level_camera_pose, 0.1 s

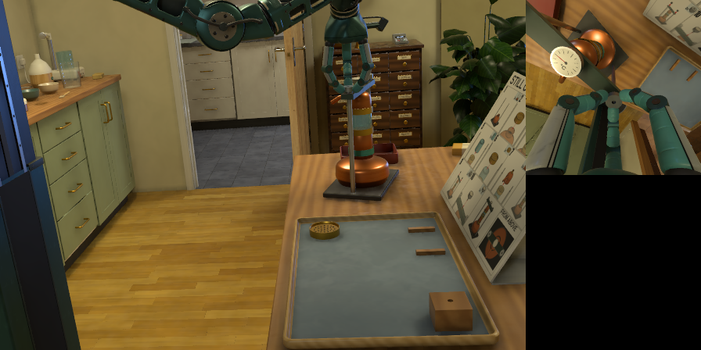R 165 225 1297, 0 100 0, -13 0 -99, 20, tips 0 -18 153, 17 10 153, -15 9 152. Base. Camera 484, -3 30 95, 100 9 0
R541556574500600500487500401020t500500500i500500500m500500500 B500500500

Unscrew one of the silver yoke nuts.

R541556574500600500519500402005t500510495i487492493m511493494
